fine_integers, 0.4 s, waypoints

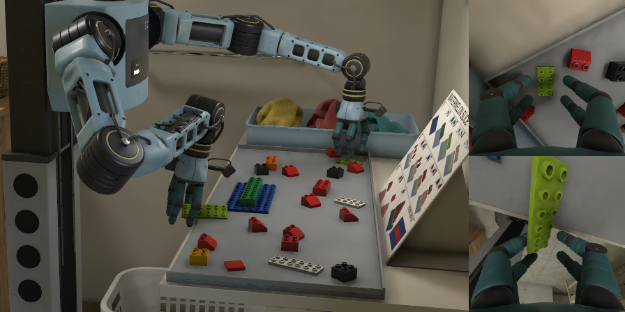R 249 -161 17, -20 -7 -98, 32 -95 0, 30, tips 19 -24 132, 19 23 131, -19 24 132, -19 -24 131. L 602 356 50, 0 0 -100, -45 -90 0, 46, tips 18 31 131, 19 -31 131, -19 -31 131, -19 31 131. Base. Camera 552 -1675 559, -12 96 -26, 99 13 3
24857,-16052,1667,30479,4956,-3248,3025,1858,-2388,13154,1857,2256,13114,-1857,2380,13159,-1857,-2356,13135,60174,35558,5022,-30572,7191,46,4606,1828,3132,13110,1857,-3094,13081,-1857,-3074,13111,-1857,3072,13138,0,0,0

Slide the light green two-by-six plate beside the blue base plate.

24822,-15413,1720,30685,3929,-3306,3594,1858,-2525,13150,1857,2656,13114,-1857,2597,13152,-1857,-2573,13128,60186,35556,5011,-30577,7192,48,4576,1827,3158,13094,1857,-3102,13075,-1857,-3081,13104,-1857,3079,13132,-11,0,0
